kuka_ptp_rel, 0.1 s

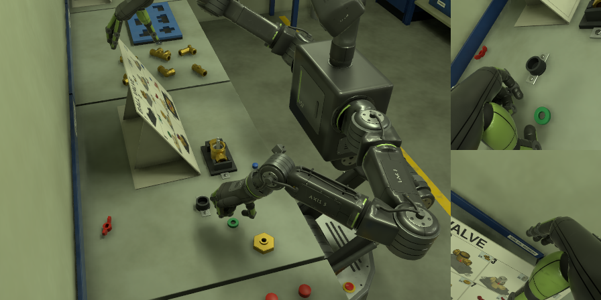R joints 120 30 -74 68 -100 99 -143, 560 -185 334, 0 0 -100, 100 0 0, 96, tips 15 -12 123, 21 106 124, 4 106 125, -13 107 122, -28 104 102. L joints 91 79 -82 127 86 -61 15, 405 250 47, 0 0 -100, -82 58 0, 25, tips 16 -19 106, 16 -75 108, 6 -43 74, -10 -40 66, -21 -39 60. Torso joints 306. Base. Camera 630 980 928, -20 -73 -66, -96 28 -1

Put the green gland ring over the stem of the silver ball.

L: PTP_REL {A1 -0.90, A2 0.05, A3 -0.45, A4 0.14, A5 -1.01, A6 0.95, A7 0.16}
L: GRIP(25.3)
